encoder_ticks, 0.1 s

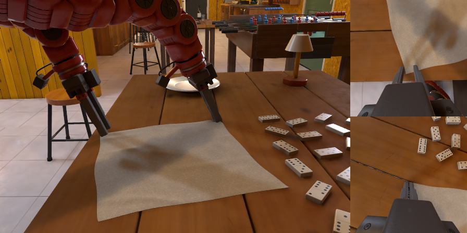R joints -23 13 21 11 21 -22 26, 692 -308 15, 35 -22 -91, -49 -87 2, 2. L joints -19 3 -28 23 -46 -27 -25, 453 -165 20, 24 -24 -94, -66 -75 3, 26. Torso joints 735. Camera 176 -720 289, 62 68 -38, 73 -68 -3
1781,2190,2288,2169,2286,1793,2338,2,1834,2078,1733,2312,1523,1738,1768,26,735

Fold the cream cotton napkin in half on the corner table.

1780,2192,2287,2166,2283,1796,2335,3,1816,2081,1729,2321,1512,1729,1763,26,735
